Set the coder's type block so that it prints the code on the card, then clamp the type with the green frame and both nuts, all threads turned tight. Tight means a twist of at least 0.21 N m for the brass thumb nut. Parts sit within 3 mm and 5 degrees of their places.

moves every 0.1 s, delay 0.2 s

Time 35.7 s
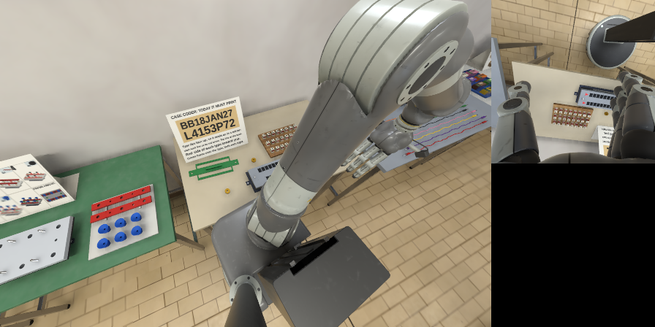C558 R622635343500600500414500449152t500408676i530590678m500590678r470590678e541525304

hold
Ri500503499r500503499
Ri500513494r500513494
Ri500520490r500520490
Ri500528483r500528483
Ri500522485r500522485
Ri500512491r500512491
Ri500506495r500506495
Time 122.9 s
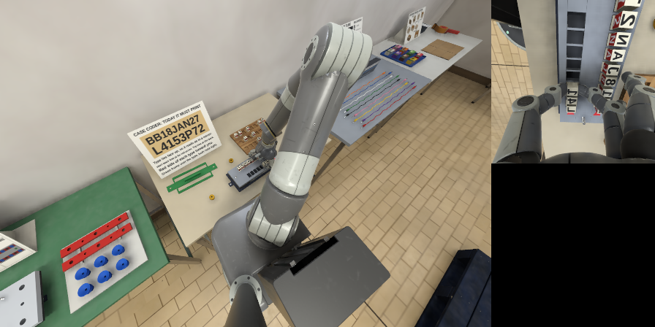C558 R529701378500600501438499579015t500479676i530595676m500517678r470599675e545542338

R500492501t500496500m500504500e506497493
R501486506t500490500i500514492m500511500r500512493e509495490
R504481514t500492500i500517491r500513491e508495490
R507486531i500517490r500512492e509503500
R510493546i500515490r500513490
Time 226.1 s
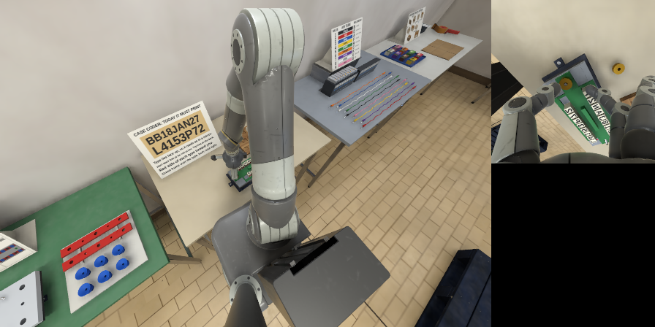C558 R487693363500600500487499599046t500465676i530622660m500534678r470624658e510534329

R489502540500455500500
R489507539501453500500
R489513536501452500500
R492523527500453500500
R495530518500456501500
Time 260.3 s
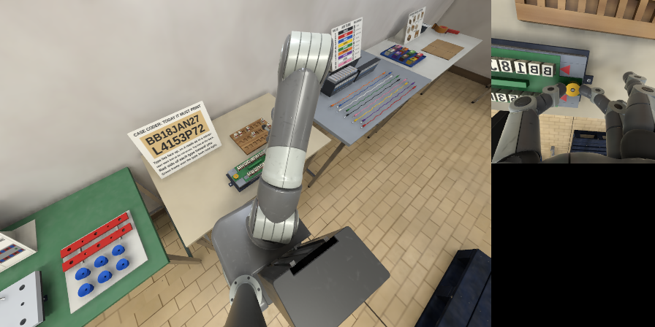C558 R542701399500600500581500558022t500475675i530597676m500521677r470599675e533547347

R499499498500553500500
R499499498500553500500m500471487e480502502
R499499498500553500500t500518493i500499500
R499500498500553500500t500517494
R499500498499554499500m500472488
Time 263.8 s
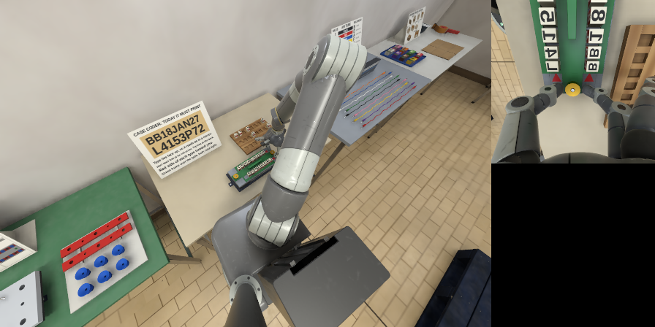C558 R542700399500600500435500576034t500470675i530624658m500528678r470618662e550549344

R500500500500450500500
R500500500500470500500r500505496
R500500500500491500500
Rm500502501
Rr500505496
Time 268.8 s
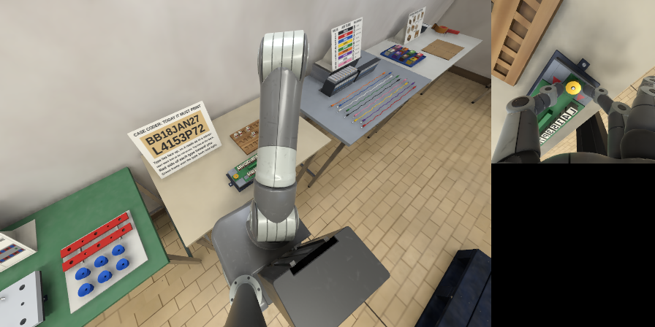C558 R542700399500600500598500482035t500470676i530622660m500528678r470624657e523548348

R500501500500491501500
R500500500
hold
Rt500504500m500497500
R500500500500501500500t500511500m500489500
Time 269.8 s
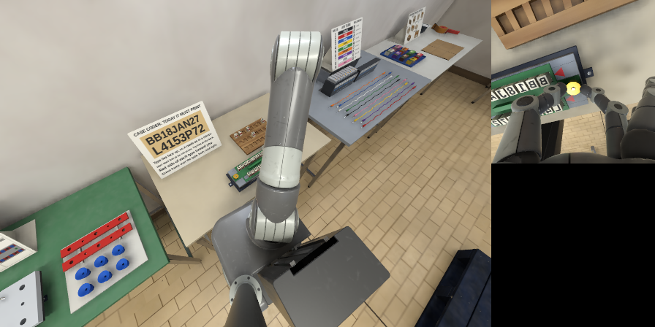C558 R542700399500600500596500529024t500476676i530625657m500523679r470624657e529547348

R500500499500528500500t500523490i500492506r500492506
R500500499500548500500t500523490i500492506m500464482r500492506e483502503
R498504498499555500500t500517493i500492506m500473487r500492505
R497505499499557500500t500515494i500492505m500473487r500492505
R497506498499558500500t500516493i500492505m500471486r500492505
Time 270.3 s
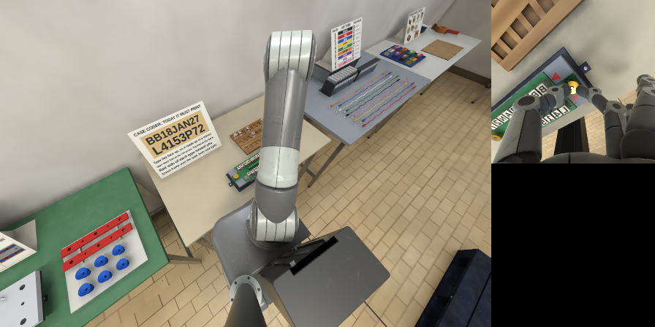C558 R543699399500600501599501486008t500484672i530614665m500515675r470614665e525547348

R497506499499558500500i500493504m500470485r500492505e475509507
R498506500499558500500i500492504r500492504e475510506
R499506501499554499500r500491504e475511506
R497506500499534500500i500494503r500493503e483508505
R499506500500512500500i500495502e493505504
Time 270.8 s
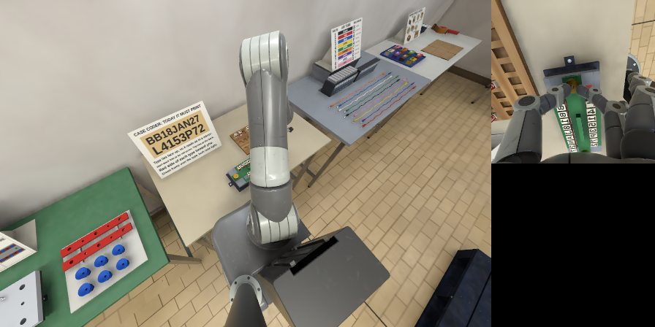C558 R543698399499600500533501405008t500484673i530603673m500516675r470601673e511549350

Re498503503
R500506501
Rm500472486
R500503501t500507496i500507497m500482491r500508497
R500500501t500492501i500517491m500502499r500516491
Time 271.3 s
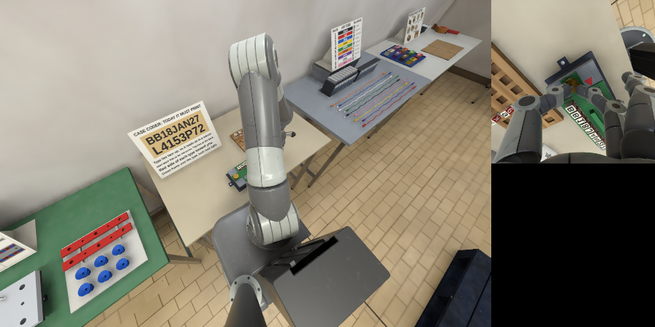C558 R542699399499600501503501400007t500485673i530595676m500514675r470595676e507551351

R500495501t500481503i500522487m500517503r500522487
R500487501t500479503m500521503
R498477498t500484503i500515488m500518503r500513490
R495469496t500493501i500509492m500507501r500509493
R489461492
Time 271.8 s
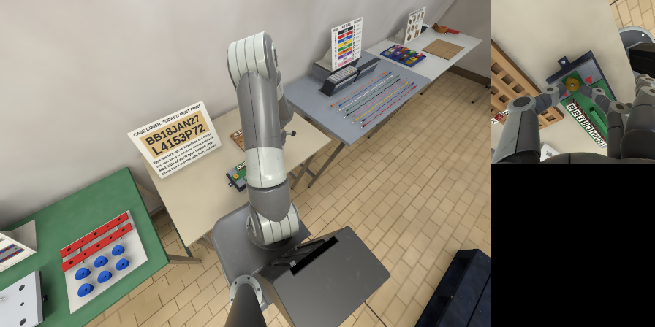C558 R542696398500600500503500400032t500472675i530615665m500527677r470616664e506549348

R484457487
R482461486
R482468487e497480467
R487477491e500486476
R492485494e500492485
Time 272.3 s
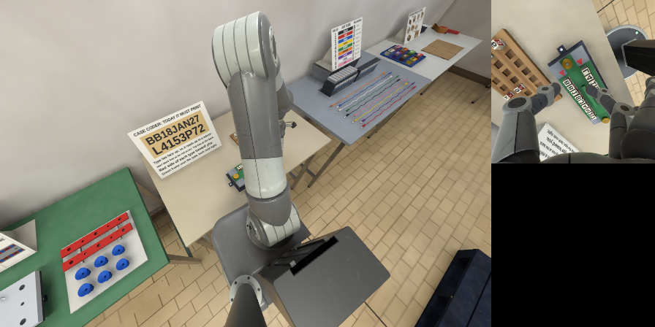C558 R536675393500600501503501400046t500465676i530624657m500534678r470624657e502536331

R495493497
hold
hold
hold
hold
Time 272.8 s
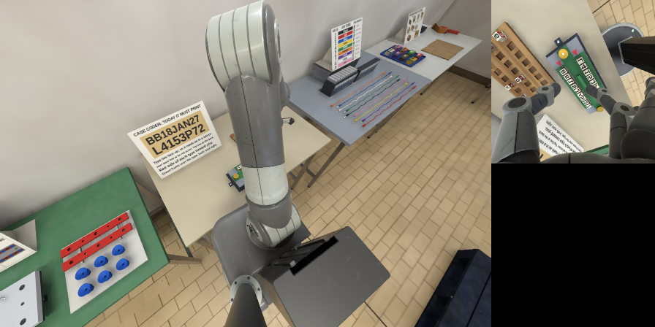C558 R531667390500600500503500400046t500465676i530624657m500534678r470624657e502532323

hold
hold
hold
hold
hold
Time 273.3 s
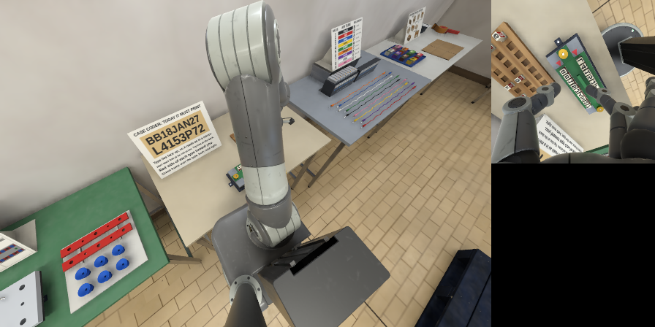C558 R531668390500600500503500400046t500465676i530624657m500534678r470624657e502532323

hold
hold
hold
hold
hold
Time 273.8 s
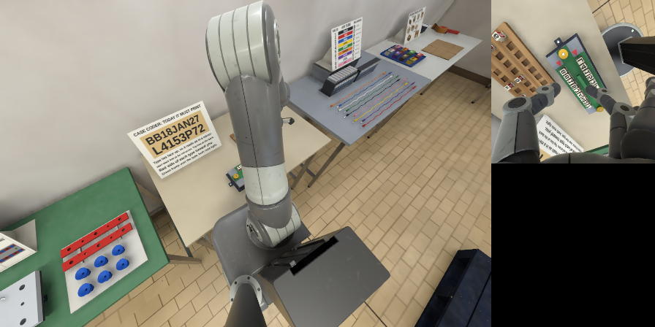C558 R531668390500600500503500400046t500465676i530624657m500534678r470624657e502532323

done
